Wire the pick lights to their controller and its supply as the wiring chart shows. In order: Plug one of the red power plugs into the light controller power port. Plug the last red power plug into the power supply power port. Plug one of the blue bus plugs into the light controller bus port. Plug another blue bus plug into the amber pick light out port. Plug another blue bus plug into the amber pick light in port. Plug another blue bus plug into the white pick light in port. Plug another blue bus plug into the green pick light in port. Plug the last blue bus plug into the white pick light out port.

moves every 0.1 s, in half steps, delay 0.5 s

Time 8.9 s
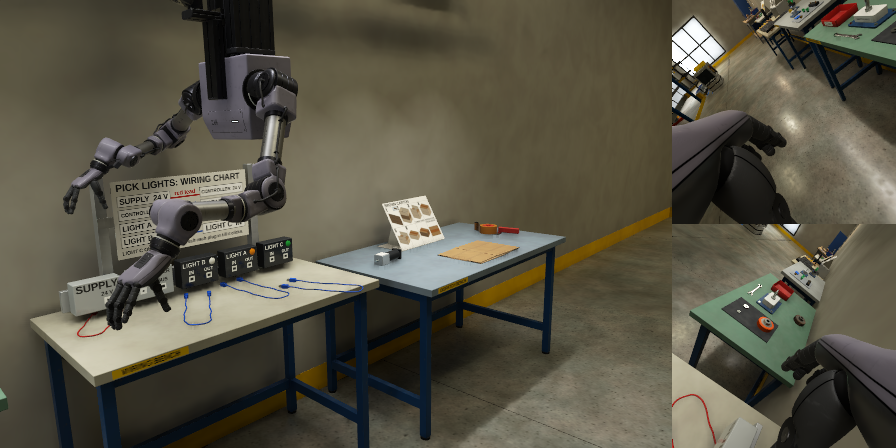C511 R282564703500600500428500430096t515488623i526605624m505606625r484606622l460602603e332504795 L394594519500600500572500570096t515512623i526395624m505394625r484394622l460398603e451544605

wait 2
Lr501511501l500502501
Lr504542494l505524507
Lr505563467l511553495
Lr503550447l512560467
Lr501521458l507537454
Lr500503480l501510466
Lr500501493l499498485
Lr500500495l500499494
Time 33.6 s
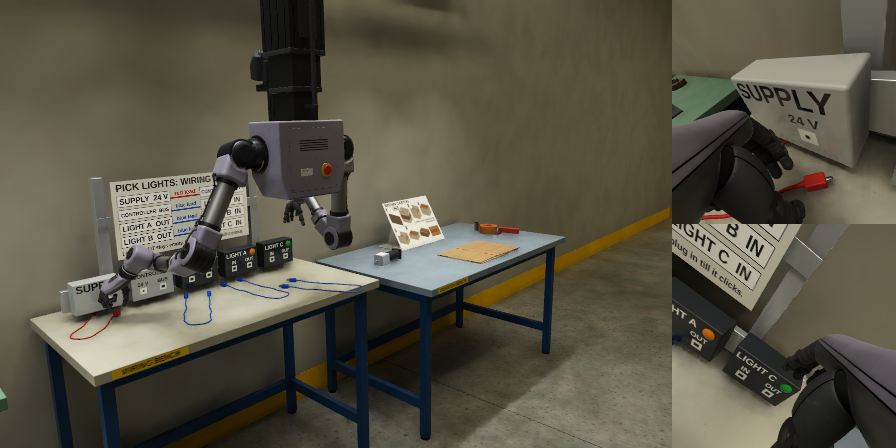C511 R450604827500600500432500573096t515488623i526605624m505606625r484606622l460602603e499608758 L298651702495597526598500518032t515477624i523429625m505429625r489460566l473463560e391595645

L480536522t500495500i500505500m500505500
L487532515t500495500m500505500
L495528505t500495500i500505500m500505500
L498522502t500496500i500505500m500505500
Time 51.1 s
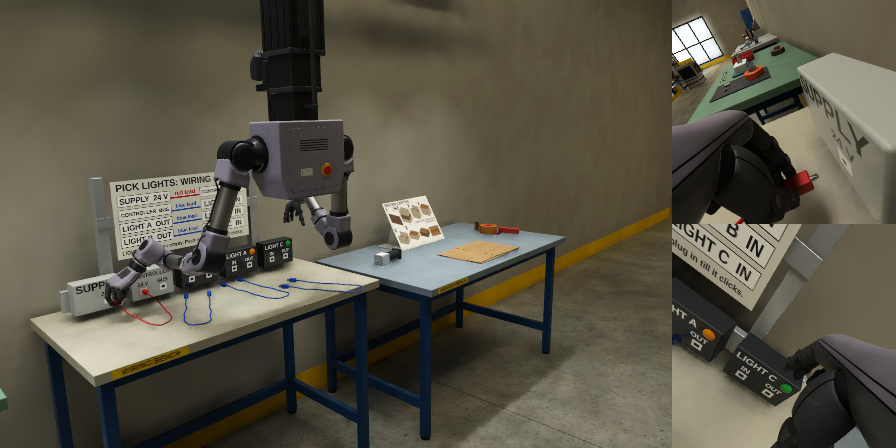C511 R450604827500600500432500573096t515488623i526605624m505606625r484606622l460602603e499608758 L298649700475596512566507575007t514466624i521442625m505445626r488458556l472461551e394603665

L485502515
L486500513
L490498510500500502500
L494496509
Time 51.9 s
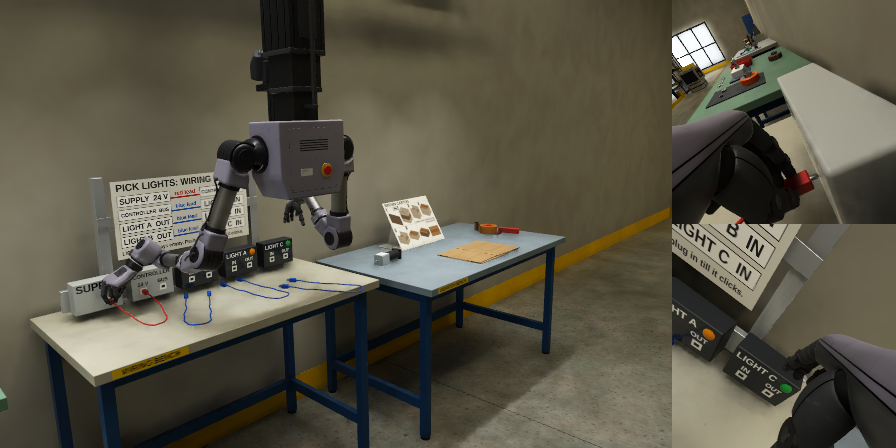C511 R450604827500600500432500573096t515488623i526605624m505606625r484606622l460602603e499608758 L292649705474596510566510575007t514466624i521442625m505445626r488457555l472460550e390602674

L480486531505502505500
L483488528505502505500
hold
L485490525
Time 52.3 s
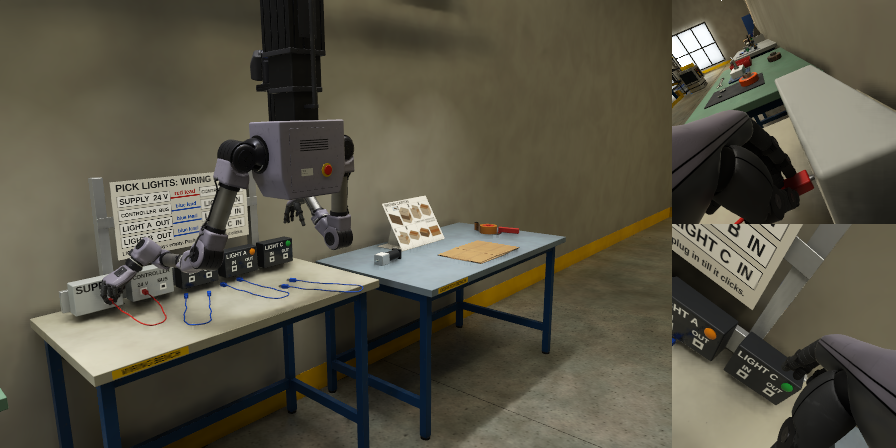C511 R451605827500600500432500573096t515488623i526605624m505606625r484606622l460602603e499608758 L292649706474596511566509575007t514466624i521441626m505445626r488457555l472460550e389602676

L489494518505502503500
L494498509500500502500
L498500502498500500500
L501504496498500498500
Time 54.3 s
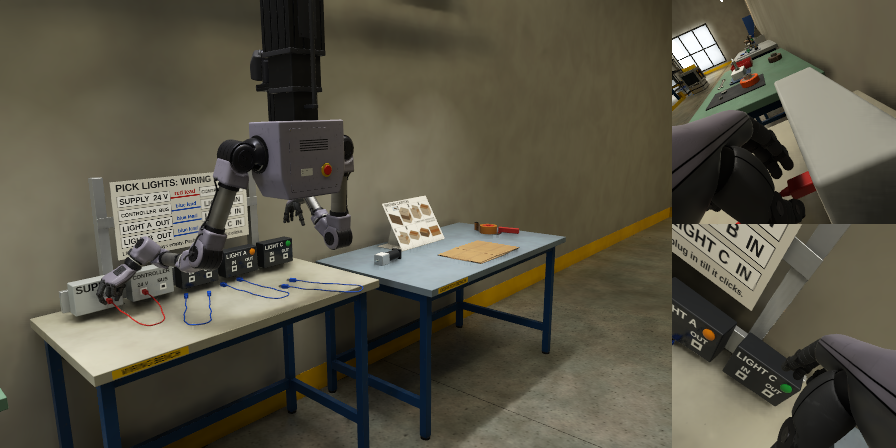C511 R450604828500600500432500573096t515488623i526605624m505606625r484606622l460602603e499608758 L291646705474596509566511575035t515478625i523428625m505428625r489460566l473462559e389602674

L488486447507506495500
L491490473
L498496490502502498500
hold
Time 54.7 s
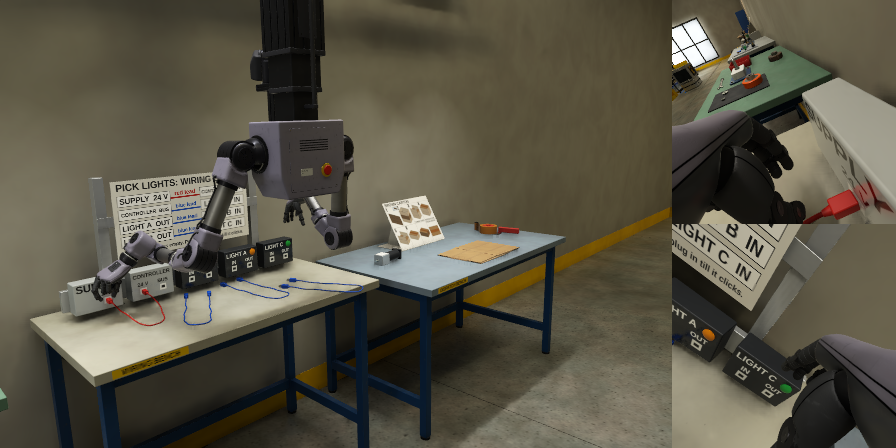C511 R450604827500600500432500573096t515488623i526605624m505606625r484606622l460602603e499608759 L293641691479597515569504572033t515477625i523429625m505429625r489460566l473462560e387597654

L500500500
hold
B500495500
B500486500
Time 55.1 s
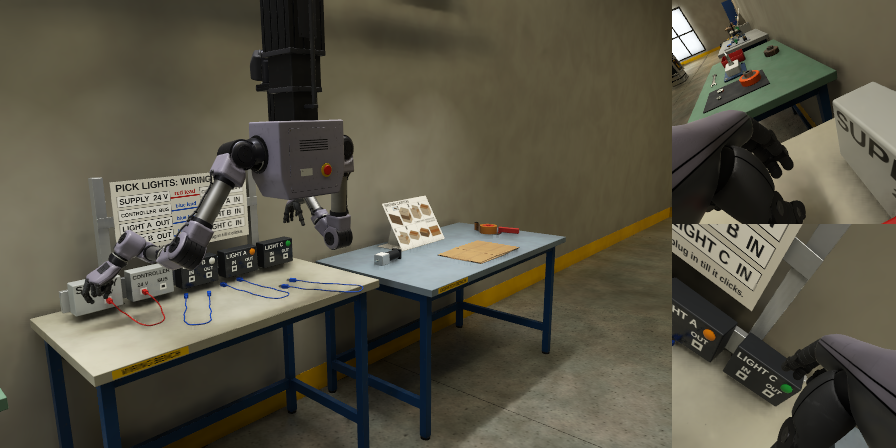C511 R450604828500600500432500573096t515488623i526605624m505606625r484606622l460602603e499608758 L291639685482597519572500570033t515477625i523429625m505429625r489460566l473462560e384590643

B501476500
B501466500
B501457500
B501449500
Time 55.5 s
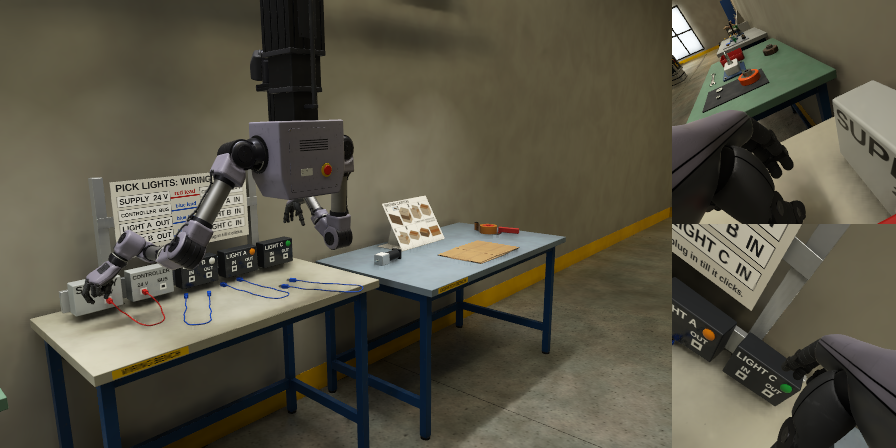C511 R450604828500600500432500573096t515488623i526605624m505606625r484606622l460602603e499608759 L291639685482597519572500570033t515477625i523429625m505429625r489460566l473462560e384590643

B501443500
B501437501
B502435501
B502433500
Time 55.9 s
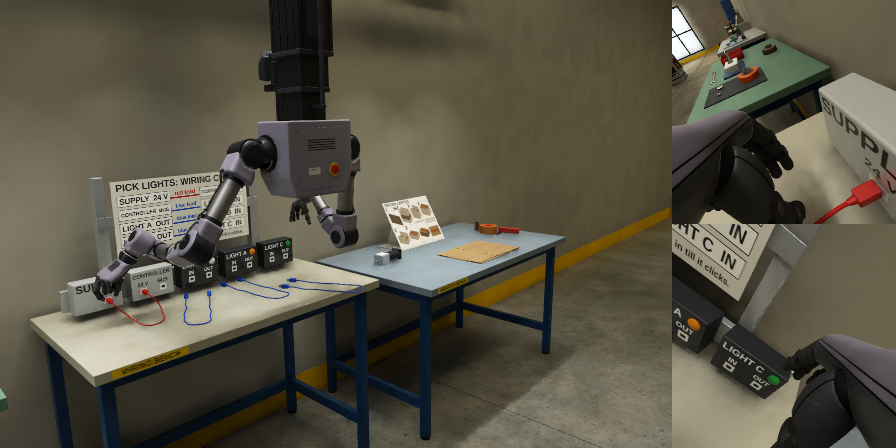C511 R460604837500600500432500573096t515488623i526605624m505606625r484606622l460602603e509608768 L301639694482597519572500570033t515477625i523429625m505429625r489460566l473462560e394590653

B502431500
B501434500
B501435500
B501439500
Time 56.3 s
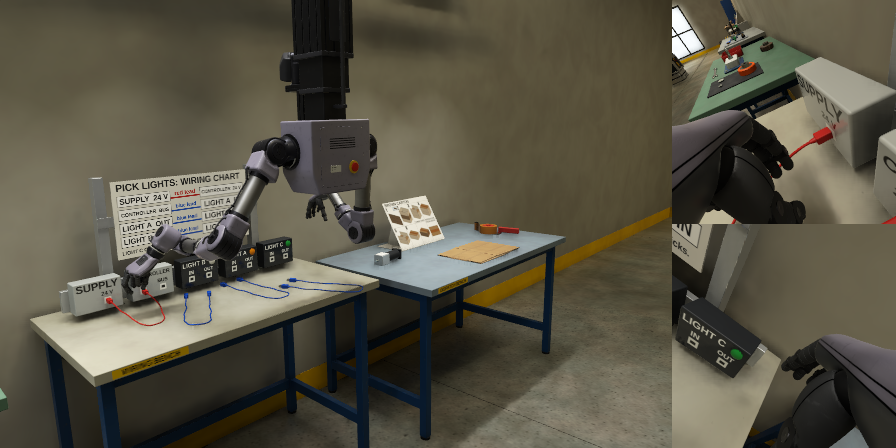C511 R482604858500600500432500573096t515488623i526605624m505606625r484606622l460602603e528608787 L323639715482597519572500570033t515477625i523429625m505429625r489460566l473462560e413590671

B502444500
B502451500
B501459500
B500467500
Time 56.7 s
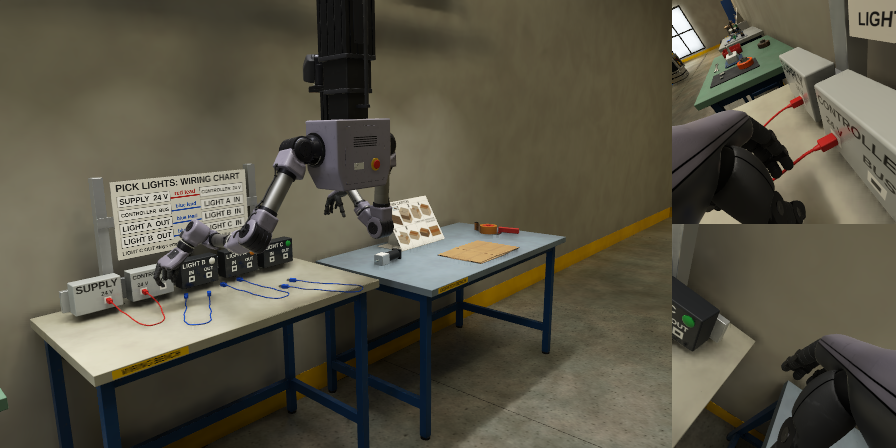C511 R500604876500600500432500573096t515488623i526605624m505606625r484606622l460602603e549608807 L341639733482597519572500570033t515477625i523429625m505429625r489460566l473462560e434590691

B500476500
B501487500
hold
hold
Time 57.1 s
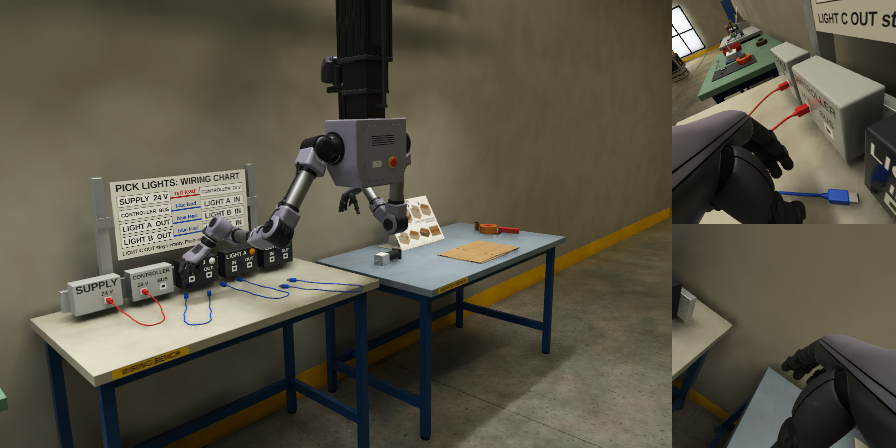C511 R516604892500600500432500573096t515488623i526605624m505606625r484606622l460602603e564608823 L357639749482597519572500570033t515477625i523429625m505429625r489460566l473462560e449590707

hold
hold
hold
hold
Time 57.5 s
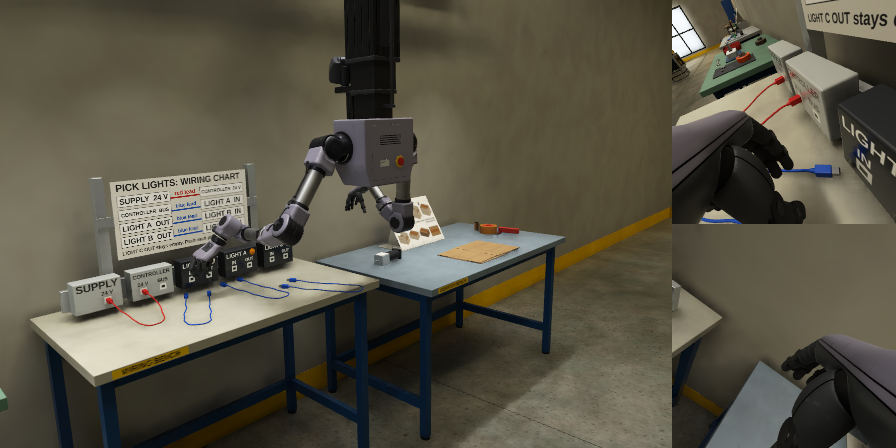C511 R521604897500600500432500573096t515488623i526605624m505606625r484606622l460602603e569608828 L361639754482597519572500570033t515477625i523429625m505429625r489460566l473462560e454590712

L493506497500508500500
L486514493500518500500
L480520490500526500500
L477524488500530500500
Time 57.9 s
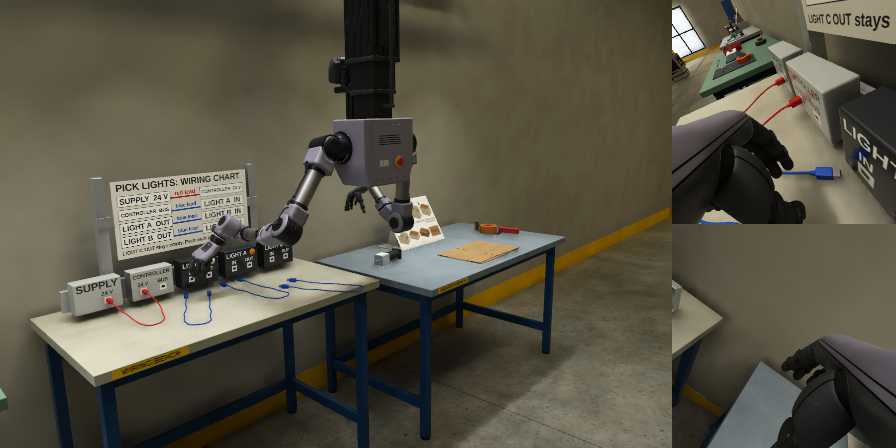C511 R520604897500600500432500573096t515488623i526605624m505606625r484606622l460602603e569608827 L361639753482597519572500570033t515477625i523429625m505429625r489460566l473462560e454590711

L475526489500532500500
L475528487500532500500
L473528487500532500500
L475526489500532502500
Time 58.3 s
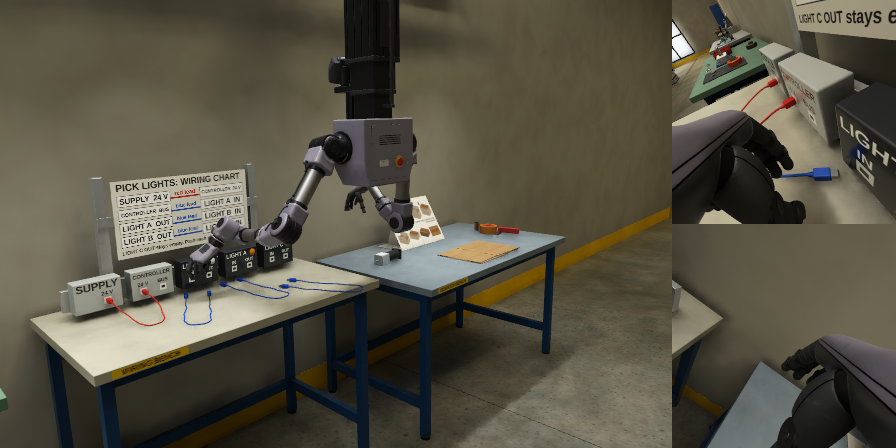C511 R520604896500600500432500573096t515488623i526605624m505606625r484606622l460602603e569608827 L359642752484597521579500561033t515477625i523429625m505429625r489460566l473462560e453588709

L480520490500526502500
L484516491500520502500
L489508496500512500500
hold
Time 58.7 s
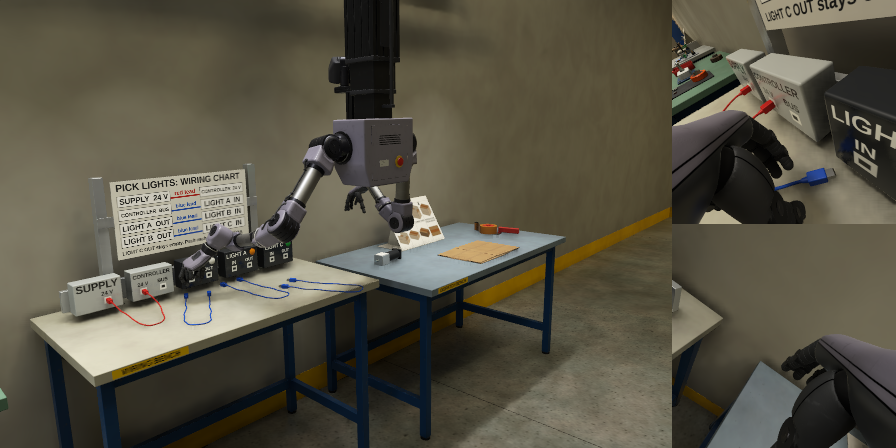C511 R520604897500600500432500573096t515488623i526605624m505606625r484606622l460602603e569608828 L352649749491597524593500537033t515477625i523429625m505429625r489460566l473462560e451586707

hold
hold
L490516512
L480532522t500498500i500502500m500501500
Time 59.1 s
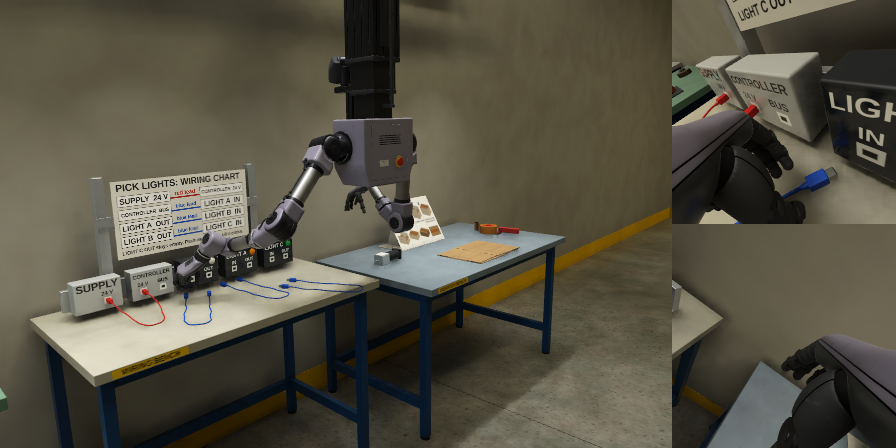C511 R520604897500600500432500573096t515488623i526605624m505606625r484606622l460602603e569608827 L350651748494597525597500525033t515477625i523429625m505429625r489460566l473462560e449585707

L481536526502500502500t500494500i500505500m500505500
L485532517
L493528507t500495500i500505500m500505500
L499522504t500495500i500505500m500505500
L500514500t500495500i500505500m500505500
